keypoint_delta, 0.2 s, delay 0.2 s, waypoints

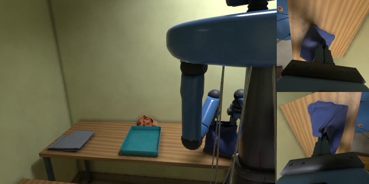R 571 516 1025, 2 93 36, -16 36 -92, 4. L 447 516 1046, 9 93 35, 13 -36 92, 6. Base. Camera 746, -2 25 97, 100 7 0

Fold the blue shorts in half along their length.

R507515550499504488500500496 L506515547497504490498500497 B500500500
